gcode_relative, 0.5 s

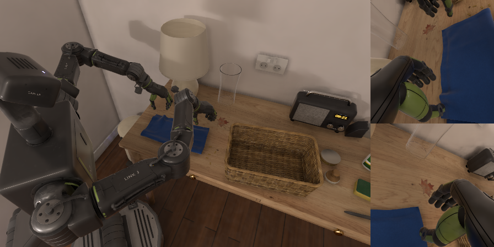R 584 151 104, 1 0 -100, 97 24 1, 48, tips 15 15 124, 21 78 125, 4 79 125, -13 78 122, -27 81 109. L 427 308 103, -7 -2 -100, -96 29 6, 47, tips 15 -16 125, 21 -78 125, 4 -78 125, -13 -78 122, -27 -81 109. Camera 263 -506 863, 23 64 -73, 93 -36 -3

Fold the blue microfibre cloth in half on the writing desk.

T1 G91 G1 X-18.1 Y-21.8 Z-14.7 A0.4 B-0.2 C8.8 S48.2
T2 G91 G1 X-17.9 Y-17.5 Z-13.9 A1.9 B3.0 C19.0 S47.4
